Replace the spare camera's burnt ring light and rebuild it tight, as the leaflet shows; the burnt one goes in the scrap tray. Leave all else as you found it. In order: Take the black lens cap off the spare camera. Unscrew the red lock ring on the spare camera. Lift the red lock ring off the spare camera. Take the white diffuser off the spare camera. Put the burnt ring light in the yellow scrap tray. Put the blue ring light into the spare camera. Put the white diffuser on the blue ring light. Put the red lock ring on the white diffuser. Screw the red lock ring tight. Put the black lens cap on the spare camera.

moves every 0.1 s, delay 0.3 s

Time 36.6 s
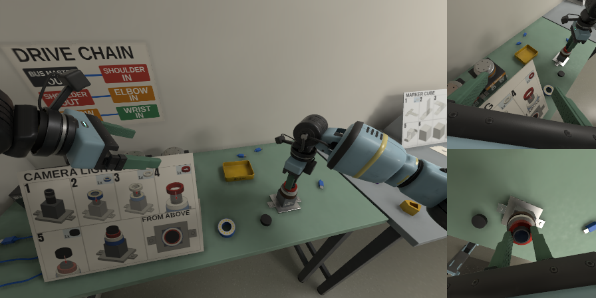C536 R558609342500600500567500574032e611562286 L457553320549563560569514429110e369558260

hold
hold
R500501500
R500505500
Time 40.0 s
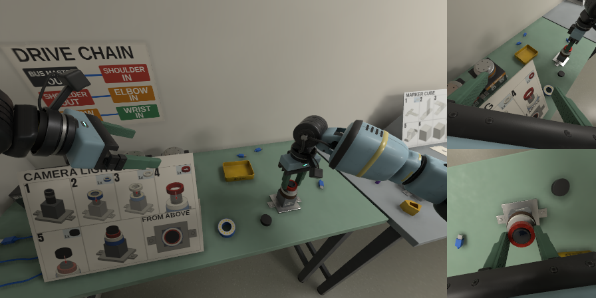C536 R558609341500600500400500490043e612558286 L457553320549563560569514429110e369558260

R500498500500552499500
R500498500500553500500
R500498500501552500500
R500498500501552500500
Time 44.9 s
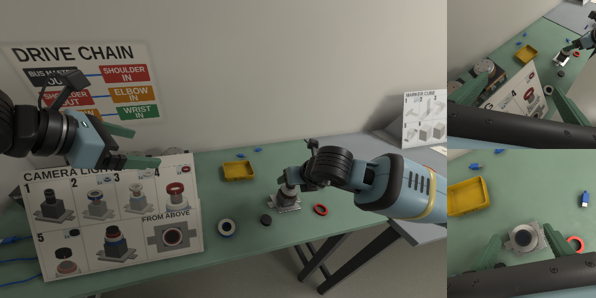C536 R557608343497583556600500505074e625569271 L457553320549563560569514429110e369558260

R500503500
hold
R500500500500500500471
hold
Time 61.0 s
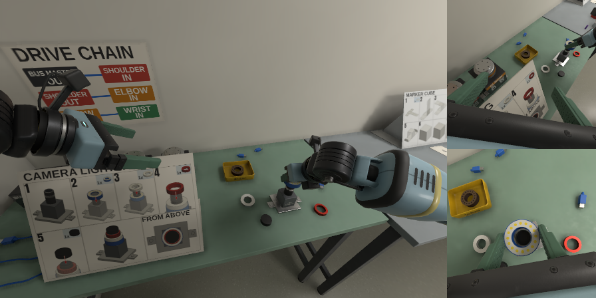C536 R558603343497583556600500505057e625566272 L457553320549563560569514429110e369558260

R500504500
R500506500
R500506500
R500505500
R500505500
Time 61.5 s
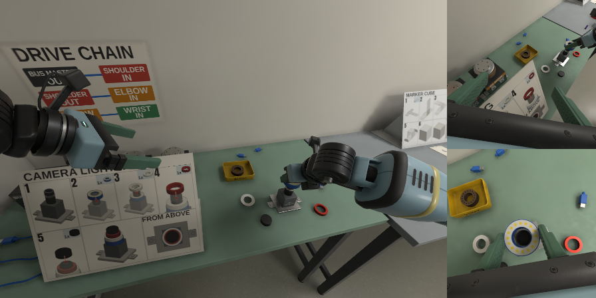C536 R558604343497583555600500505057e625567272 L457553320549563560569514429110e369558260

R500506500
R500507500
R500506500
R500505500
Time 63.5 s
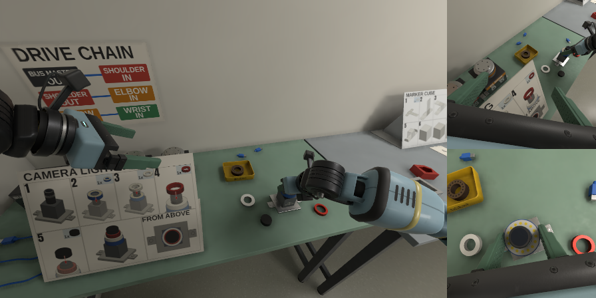C536 R558616343497583555600500505057e624572270 L457553320549563560569514429110e369558260

hold
R500500500500500500516
hold
hold
hold
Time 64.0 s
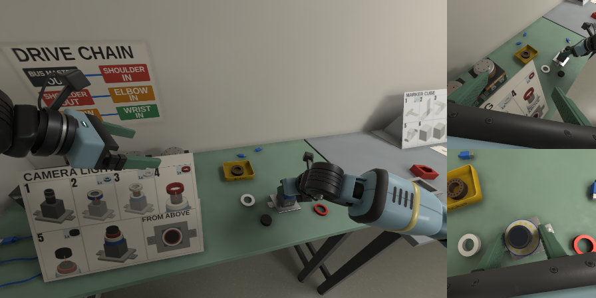C536 R558617343497583555600500505057e624572270 L457553320549563560569514429110e369558260

R500495500
R500486500
R500477500
R500472500e501486505
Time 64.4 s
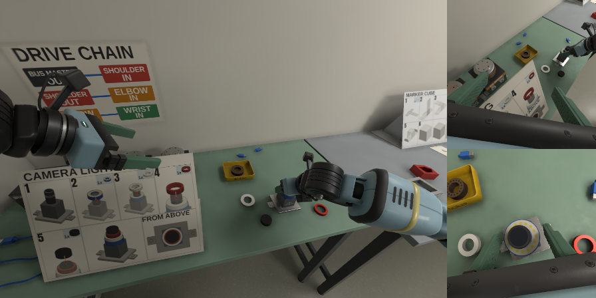C536 R558617343497583555600500505073e624572270 L457553320549563560569514429110e369558260

R496468500500499500500e499484508
R489464500500496500500
R475472501500493500500
R459488502500492500500
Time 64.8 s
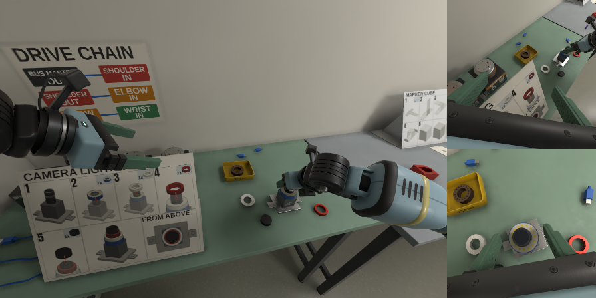C536 R558607343497583556600500505073e625567272 L457553320549563560569514429110e369558260

R450506502500492500500
R449517503500493500500
R454526502500493500500
R462531501501493500500e475515511
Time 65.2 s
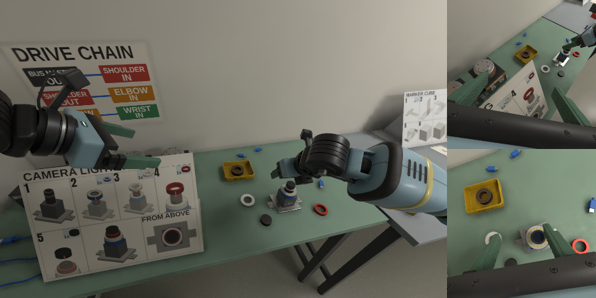C536 R545598343491583555599500515073e616567280 L457553320549563560569514429110e369558260

R471536500501494500500
R481537500501494500500
R489535499500495500500
R495526500500496501500
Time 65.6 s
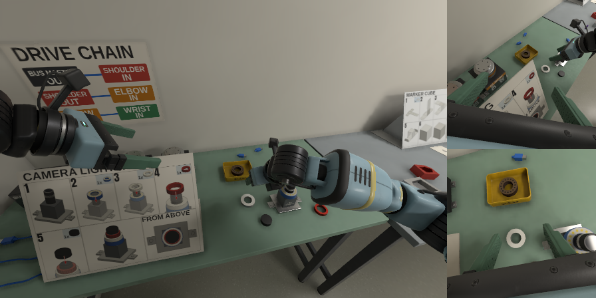C536 R526610343486583554597500525073e605574286 L457553320549563560569514429110e370558260

R498517500
hold
R500501500501500500500
hold
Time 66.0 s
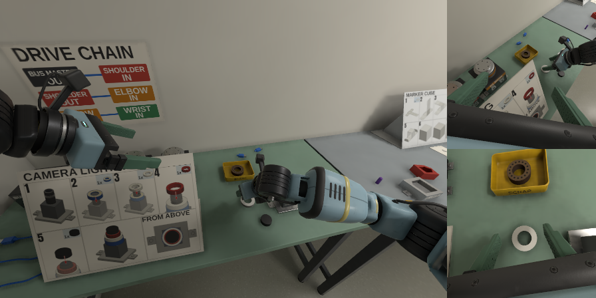C536 R522623344482583553595500532073e603579284 L457553320549563560569514429110e370558260

hold
R500507500
R500513500
R500516500
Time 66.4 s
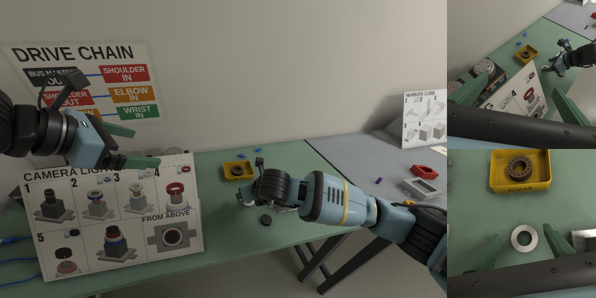C536 R522624343482582554595500532073e603580284 L457553320549563560569514429110e370558260

R500514500
R500513499
R500511499
R500507500
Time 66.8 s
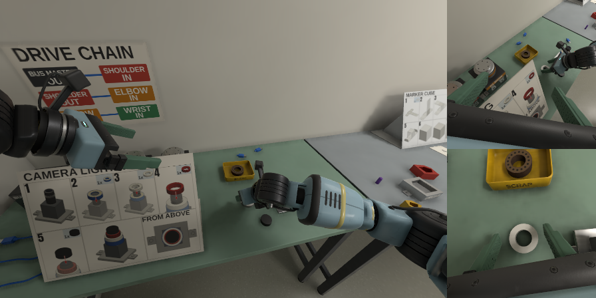C536 R522629344482582554595500532073e603582283 L457553320549563560569514429110e369558260

hold
hold
R500499500500500500472
hold
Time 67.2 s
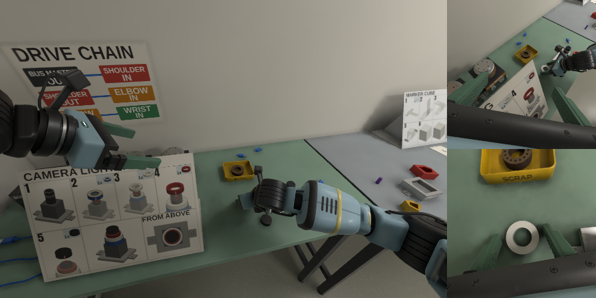C536 R522633343482582554595500532073e603584282 L457553320549563560569514429110e369558260

hold
R500500500
hold
hold
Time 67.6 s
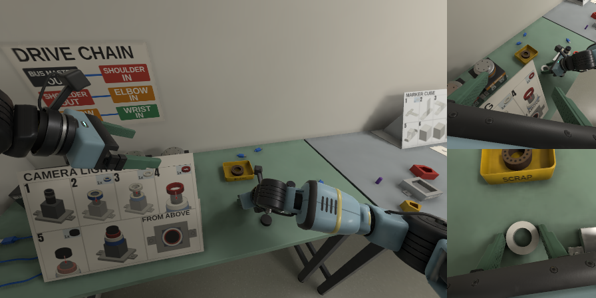C536 R522632343482582554595500532054e603584282 L457553320549563560569514429110e369558260

R500491500
R500479500500501500500e502488505
R503465500500503500500e503482508
R507456500499505500500e504480507
R515453500499507500500e508479505
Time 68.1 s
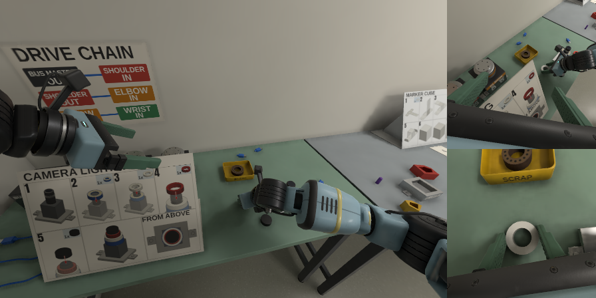C536 R522630343482582554595500532054e603582283 L457553320549563560569514429110e369558260

R522453500500508500500
R532461499500508500500
R540466499500507500500
R547476498500507500500
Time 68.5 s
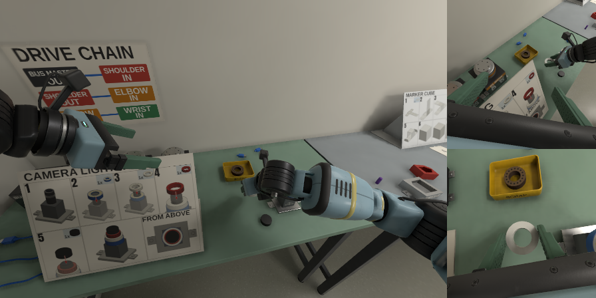C536 R526611343486583555597500524054e607573285 L457553320549563560569514429110e370558260

R550486498500507500500
R546498499500507500500
R538508499500506500500
R522513500500504499500
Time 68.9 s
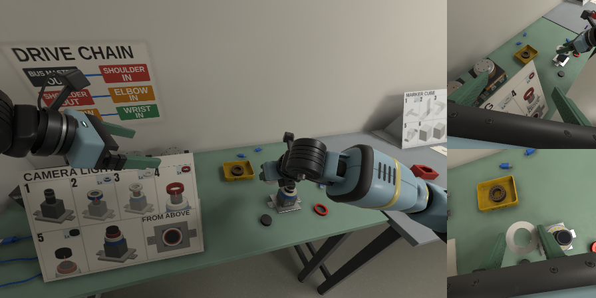C536 R544598343492582556599500513054e619567278 L457553320549563560569514429110e369558260

R508513500500502499500e504500495
R501509500
hold
hold
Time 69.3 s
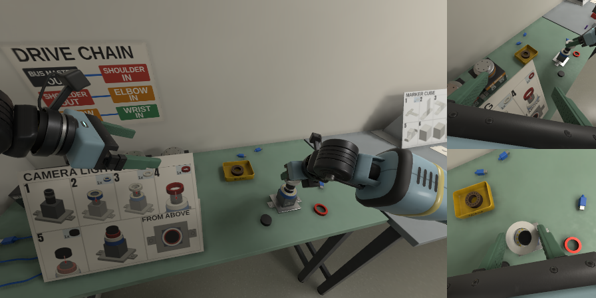C536 R557601343496582557600500506054e625567272 L457553320549563560569514429110e369558260

hold
hold
R500502500
R500505500
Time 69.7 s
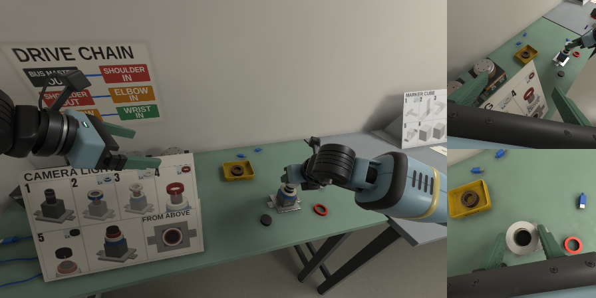C536 R558603343497582557600500505054e625567272 L457553320549563560569514429110e369558260

R500506500
R500506500
R500506500
R500506500
R500506500
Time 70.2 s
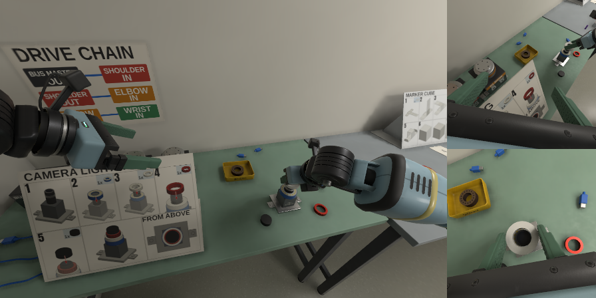C536 R558605343497582557600500505054e625568271 L457553320549563560569514429110e369558260

R500506500
R500505500
R500505500
R500506500
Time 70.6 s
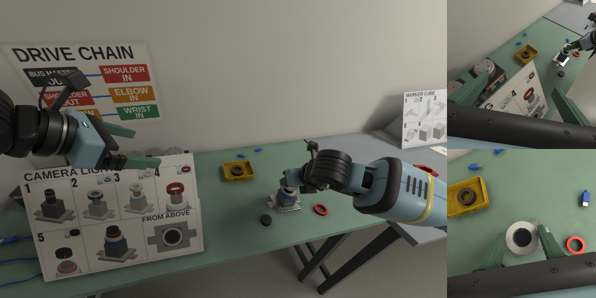C536 R558608343497582556600500505054e625568271 L457553320549563560569514429110e369558260

R500506500
R500506500
R500505500
R500505500
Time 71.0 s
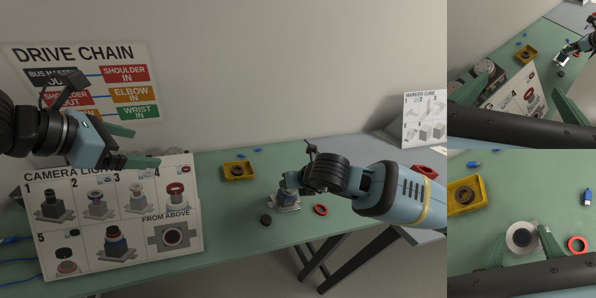C536 R558610343497582556600500505054e625570271 L457553320549563560569514429110e369558260

R500506500
R500505499
R500503499
hold
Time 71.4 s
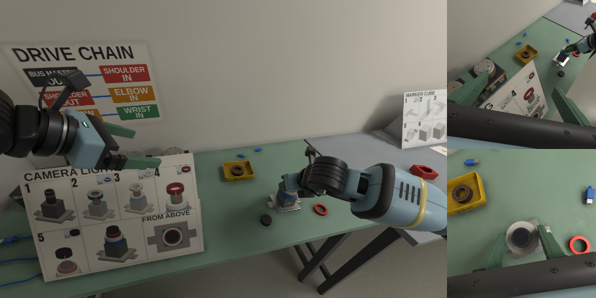C536 R558613343497582557600500505054e625571270 L457553320549563560569514429110e369558260

hold
R500500500500500500515
hold
hold
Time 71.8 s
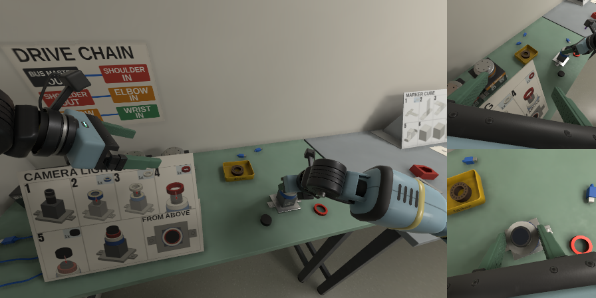C536 R558614343497582557600500505054e625571270 L457553320549563560569514429110e369558260

hold
hold
R500493500
R500484500
R501475500498499500500
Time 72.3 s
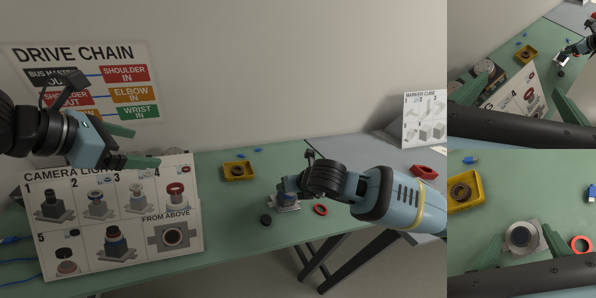C536 R558614343497582557600500505069e625571270 L457553320549563560569514429110e369558260

R503471499496497499493
R512474497493494498500
R524480493489490497500
R536489490486488496500
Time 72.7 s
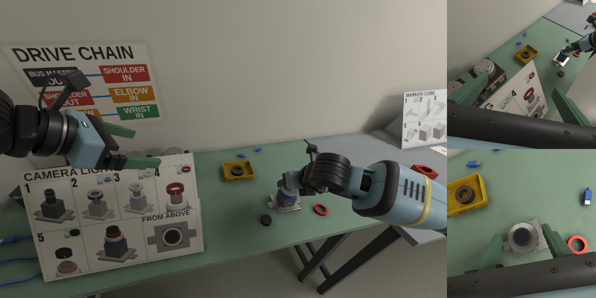C536 R558608343497583556600500506069e625569271 L457553320549563560569514429110e369558260

R543497488486488496500
R542508488486488496500
R536516489486488496500
R528526491485487495500e503498496
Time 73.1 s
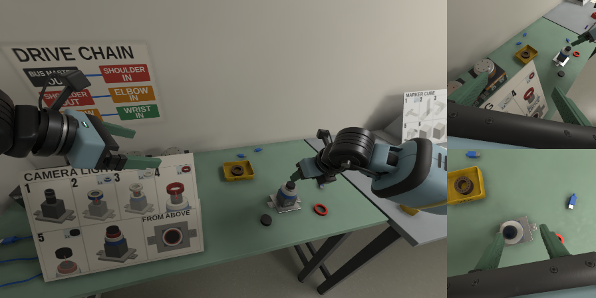C536 R570599339494591540598497521062e631561266 L457553320549563560569514429110e369558260

R521533493486487495500
R514537494487488496500
R509539495487489496500
R505534496490491496500
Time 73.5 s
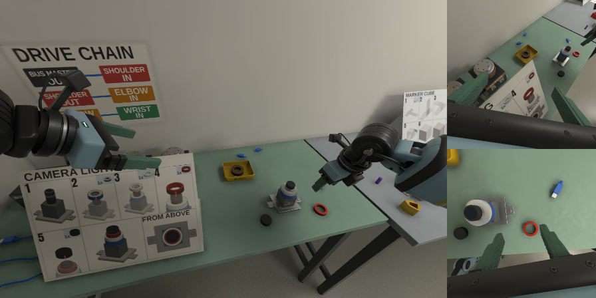C536 R584608335495598519592497540062e633560263 L457553320549563560569514429110e369558260

R502525498493494497500
R501514499496497499500
hold
hold
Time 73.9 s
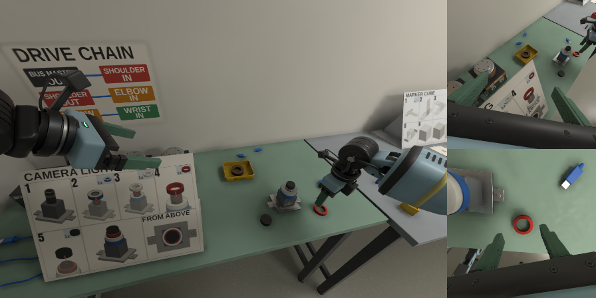C536 R587623333499600502585500553062e629565267 L457553320549563560569514429110e369558260

hold
R501507500
R502513499
R502516499
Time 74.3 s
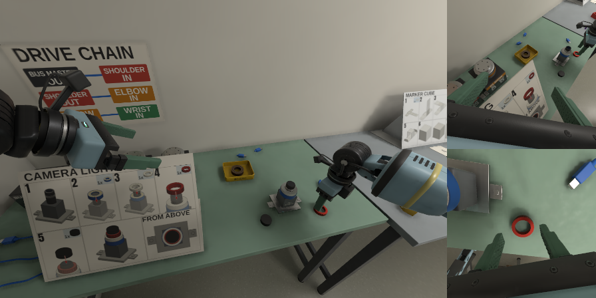C536 R588625333499600500584501555062e629565268 L457553320549563560569514429110e369558260

R501514500
R500513500
R500510500
R500506500
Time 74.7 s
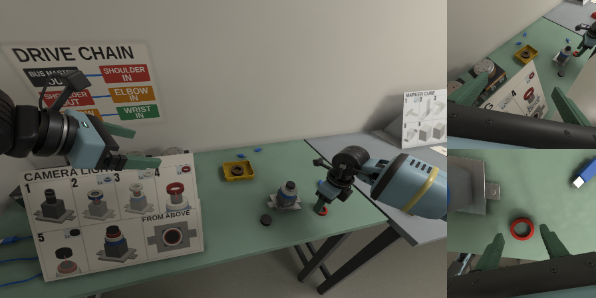C536 R588630333499600500584501555062e628567267 L457553320549563560569514429110e369558260

hold
hold
R500500500500501499470
hold
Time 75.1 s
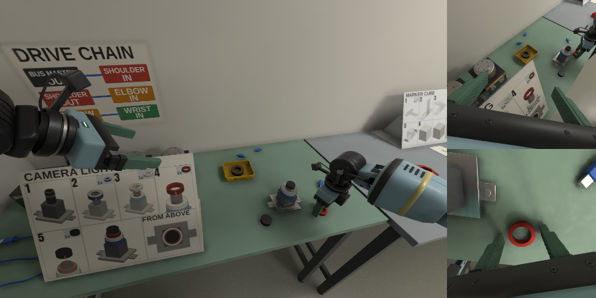C536 R588634333499600500584501555062e628568267 L457553320549563560569514429110e369558260

R500500500500500500500
hold
hold
hold
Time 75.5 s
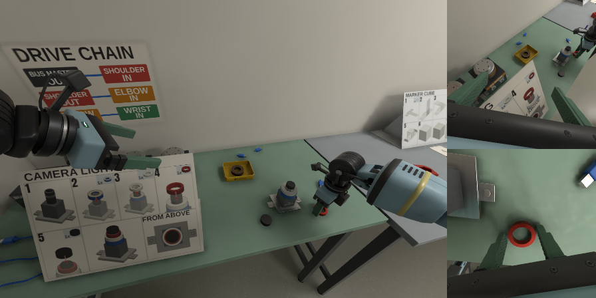C536 R588634333500600500584500554043e628568267 L457553320549563560569514429110e369558260

R500492500500498500500
R500484500500496500500
R499477501500491500500
R498475501500486500500
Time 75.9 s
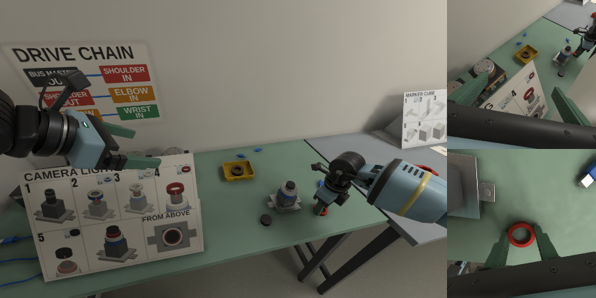C536 R588633333500600500583500555043e628568267 L457553320549563560569514429110e369558260

R497473501500483500500
R496473501500482500500
R494474501499482500500
R492475502499482500500
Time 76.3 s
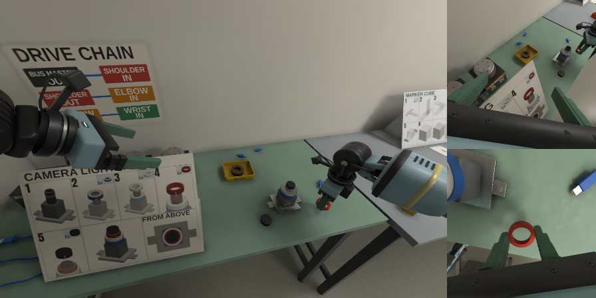C536 R588624333500600500574500567043e629565267 L457553320549563560569514429110e369558260

R490477503500482500500
R488478504500482500500
R486480504500482500500
R484482504500482500500
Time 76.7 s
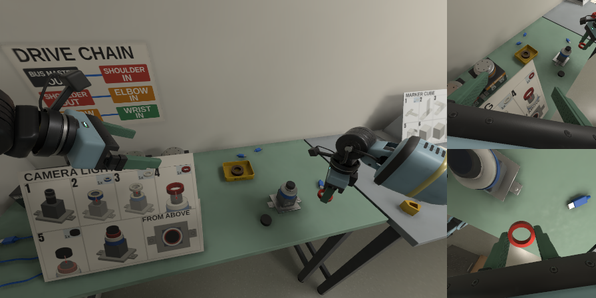C536 R584612334500600500551500586043e628561270 L457553320549563560569514429110e369558260

R481484505500482501500
R479485507499482501500e488492515
R476488508499483500500
R474491507500483500500
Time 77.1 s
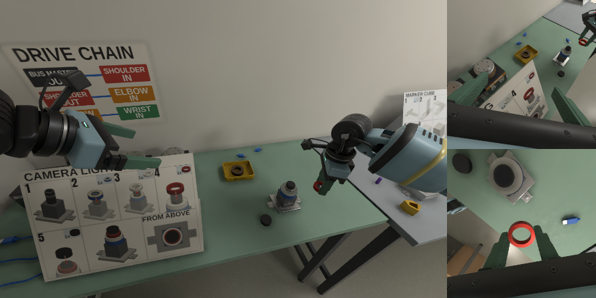C536 R579604335500600500529500596043e626559273 L457553320549563560569514429110e369558260

R474494507501482500500
R476496507500482500500
R479500506500482500500
R482503505500482500500
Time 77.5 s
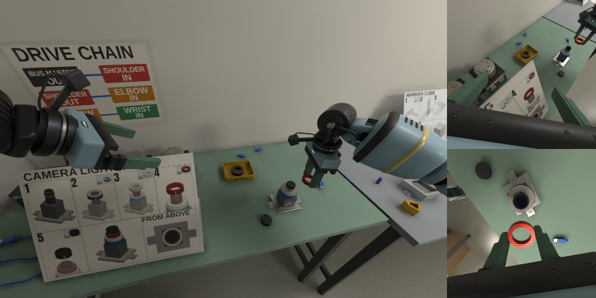C536 R567599339500600500500500600043e618556281 L457553320549563560569514429110e370558260

R486507504500484500500
R491510503500487500500
R496512502500491500500
R499511501501495501500
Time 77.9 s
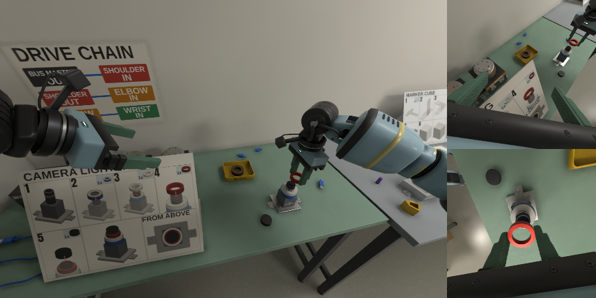C536 R559600341500600500474500596043e612557286 L457553320549563560569514429110e370558260

R500507500
R500503499500500500500
hold
hold
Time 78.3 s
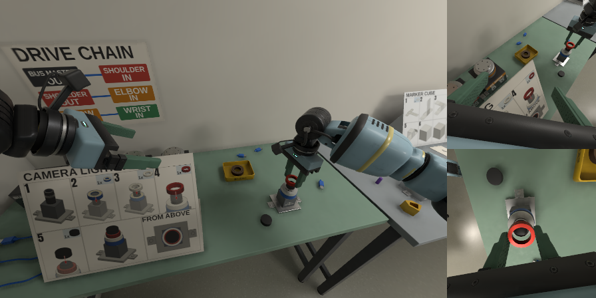C536 R558604341500600500465500594043e612558286 L457553320549563560569514429110e370558260

hold
R500502500
R500504500
R500506500
R500506500
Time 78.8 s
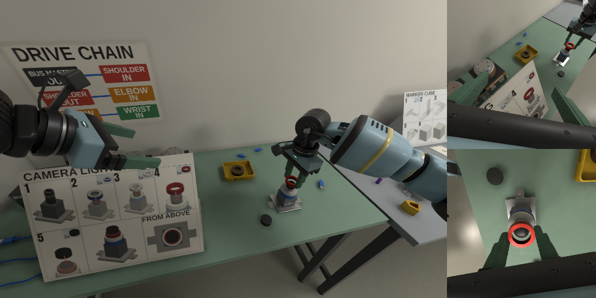C536 R558605341500600500465500594043e612559286 L457553320549563560569514429110e369558260

R500506500
R500506500
R500506500
R500506500
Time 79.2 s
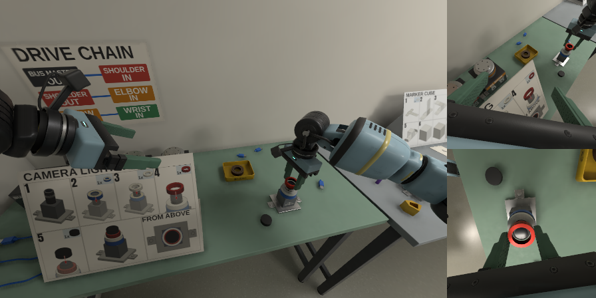C536 R558607341500600500465500594043e612560286 L457553320549563560569514429110e369558260

R500505500
R500505500
R500505500
hold
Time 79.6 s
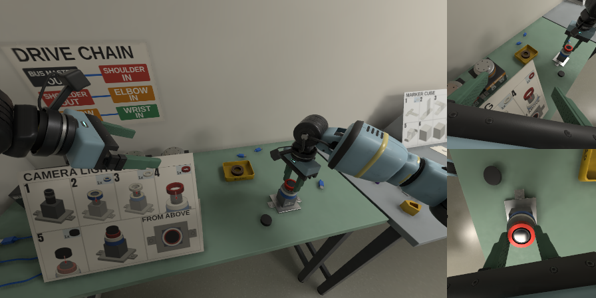C536 R558610341500600500465500594043e612561285 L457553320549563560569514429110e369558260

hold
hold
R500502500500521500500
R500502500500543500500
